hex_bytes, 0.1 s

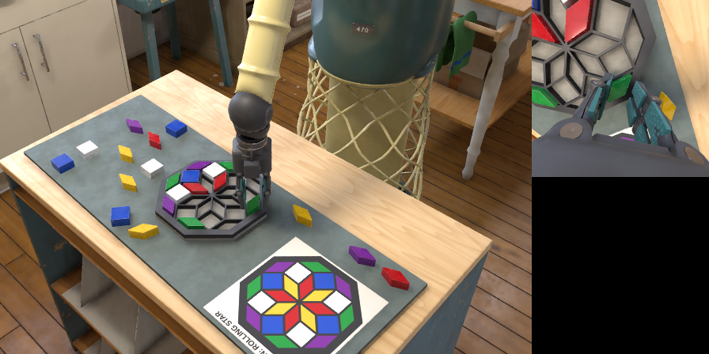R -35 920 981, 0 100 0, 100 0 -1, 35. Base. Camera 987, -1 66 75, 100 1 0

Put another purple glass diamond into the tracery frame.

7A688F7D58007FF797A0B800800800
